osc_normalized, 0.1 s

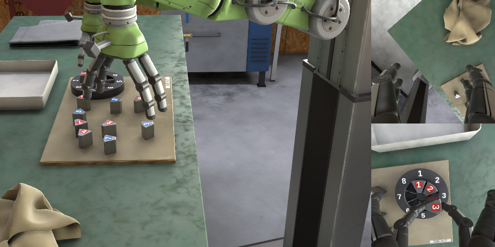R 517 -446 106, 10 -4 -99, -35 -94 0, 126, tips 18 -98 131, 18 104 128, -18 23 148, -18 -23 148. L 565 300 301, 0 0 -100, 64 -77 0, 126, tips 18 74 147, 18 -74 147, -18 -74 147, -18 74 147. Base. Camera 737 1212 739, -27 -84 -47, -95 30 1

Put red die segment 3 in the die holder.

[-0.001, 0.003, -0.045, 0.000, 0.000, 0.000, -1.00, 0.000, 0.000, 0.000, 0.000, 0.000, 0.000, 0.000, 0.000, 0.000, 0.000, 0.000, 0.000, 0.000, 0.000, 0.000, 0.000, 0.000, 0.000, -1.00, 0.000, 0.000, 0.000, 0.000, 0.000, 0.000, 0.000, 0.000, 0.000, 0.000, 0.000, 0.000, 0.000, 0.000, 0.000]
